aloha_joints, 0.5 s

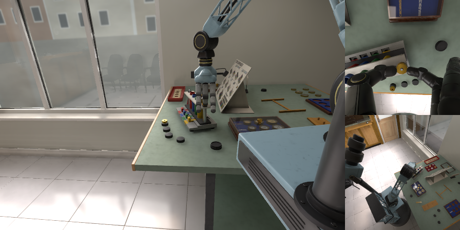R joints 8 31 33 113 -25 43 -127, 625 193 140, 0 0 -100, -97 23 0, 22, tips 0 -25 158, 30 119 162, 0 20 160, -30 120 161. Torso joints 529. Base. Camera -233 431 441, 92 -9 -38, -11 -99 -5
[0.131, 0.546, 0.579, 1.966, -0.430, 0.752, -2.208, 0.14, 0.000, -0.025, 0.158, 0.030, 0.119, 0.162, 0.000, 0.020, 0.160, -0.030, 0.120, 0.161, 0.529, 0.000, 0.000, 0.000]

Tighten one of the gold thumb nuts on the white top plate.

[-0.046, 0.503, 0.352, 1.963, -0.253, 0.717, -1.418, 0.05, 0.000, -0.022, 0.157, 0.030, 0.121, 0.160, 0.000, 0.015, 0.158, -0.030, 0.117, 0.163, 0.529, 0.000, 0.000, 0.000]
